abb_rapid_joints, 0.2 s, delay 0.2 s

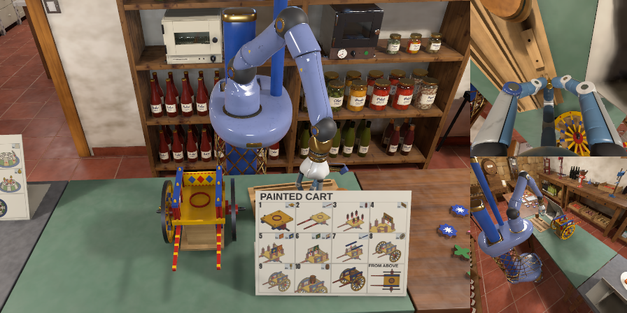R joints -36 42 -8 105 0 34 69, 473 203 106, 4 -8 -100, 76 -64 9, 7, tips 0 -11 146, 12 7 145, -8 5 146. Torso joints 595. Base. Camera 1361 -47 937, -80 1 -60, 3 100 -2
MoveAbsJ [-35.6,41.6,-8.3,104.8,0.4,33.9,69.2], vmax, fine, tool0;
g_MoveTo 7.3;
Set_thumb [0.0,-11.4,145.7];
Set_index [11.7,7.3,145.0];
Set_middle [-8.4,4.9,145.7];
Set_torso [595.5];
Set_base [0.0,0.0,0.0];

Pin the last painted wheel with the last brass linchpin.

MoveAbsJ [-37.5,39.1,-17.8,106.0,-0.4,37.4,80.7], vmax, fine, tool0;
g_MoveTo 0.0;
Set_thumb [0.0,-5.0,142.8];
Set_index [4.3,3.3,141.2];
Set_middle [0.0,-0.6,140.8];
Set_torso [594.7];
Set_base [0.0,0.2,0.0];
